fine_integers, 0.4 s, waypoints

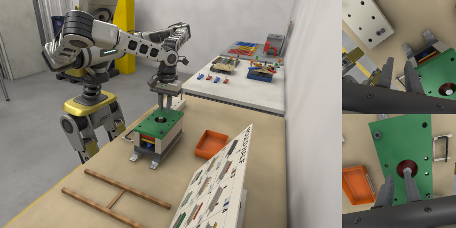R 466 -94 1039, 0 0 -100, -99 -11 0, 21. L 383 84 1038, -1 1 -100, 71 -70 -1, 22. Base. Camera 832 -778 1436, -39 79 -47, 88 47 6
46575,-9423,103931,-23371,20992,67,2080,38309,8414,103806,-28872,-12141,71,2167,0,0,0

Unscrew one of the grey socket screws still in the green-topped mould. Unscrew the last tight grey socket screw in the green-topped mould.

48758,-14616,104250,-22794,21641,54,2080,38902,3323,104082,-31352,-431,21,2167,-11,6,1
